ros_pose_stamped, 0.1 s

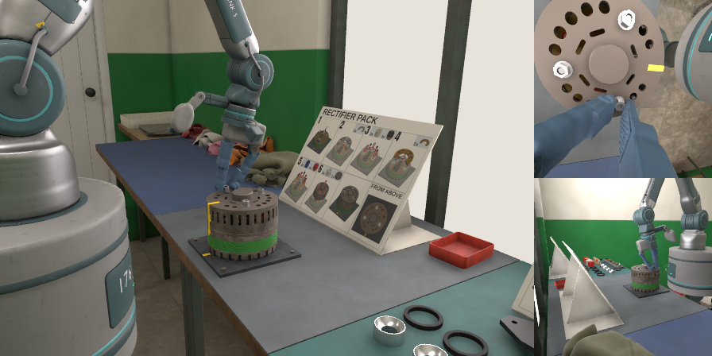R 326 254 134, -25 -6 -97, -94 -20 26, 12. Camera 328 -632 399, 10 96 -27, 99 -11 0
pose: {position: {x: 0.3263, y: 0.2538, z: 0.1342}, orientation: {x: 0.770, y: -0.625, z: -0.082, w: 0.103}}
gripper: {position: 0.0117}

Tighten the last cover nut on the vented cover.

pose: {position: {x: 0.3264, y: 0.2543, z: 0.1339}, orientation: {x: 0.716, y: -0.685, z: -0.090, w: 0.096}}
gripper: {position: 0.0083}
